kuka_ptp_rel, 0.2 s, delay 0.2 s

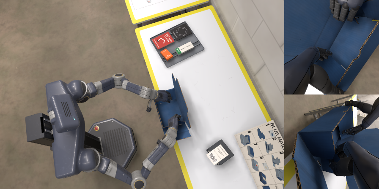R joints 35 64 -67 75 78 -58 -80, 634 -99 848, 61 1 -79, -8 100 -5, 0, tips 19 57 116, 21 70 124, 3 64 121, -13 81 122, -28 83 109. L joints 16 59 -52 86 28 -97 17, 566 94 863, -5 24 -97, -94 32 13, 96, tips 15 10 122, 26 -107 124, 4 -106 125, -13 -107 121, -28 -103 103. Torso joints 466. Base. Camera 468 -375 2353, -1 34 -94, 96 -25 -10

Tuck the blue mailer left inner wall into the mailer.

L: PTP_REL {A1 0.70, A2 2.11, A3 1.13, A4 -4.55, A5 6.25, A6 -1.47, A7 -10.94}
L: SET_ring({ring_x 0.7, ring_y 1.2, ring_z 1.2})
